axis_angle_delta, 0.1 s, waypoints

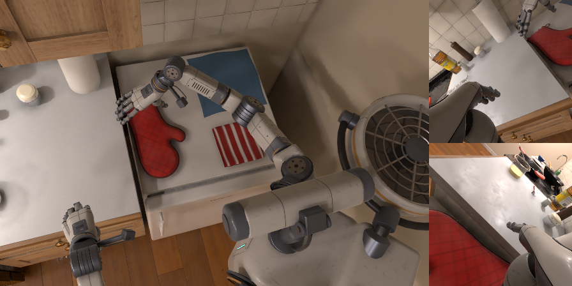R 564 -213 108, 0 -1 -100, 57 82 -1, 96, tips 14 -23 119, 25 133 108, 4 140 114, -16 136 106, -38 123 85. L 472 191 193, 0 0 -100, -82 57 1, 96, tips 15 12 123, 21 -106 124, 4 -106 125, -13 -107 122, -28 -104 102. Camera 228 232 1252, 7 -38 -92, -86 -48 14

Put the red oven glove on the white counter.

right position: 0.0 0.0 -1.0; rotation: 0.08 0.10 -0.99 0.5; thumb: 0.0 0.0 0.0; index: 0.1 0.3 -0.3; middle: 0.0 0.0 0.0; ring: 0.0 0.0 0.0; little: -0.1 0.2 -0.1
left position: 0.0 0.0 -1.1; rotation: -0.51 -0.84 0.18 0.1
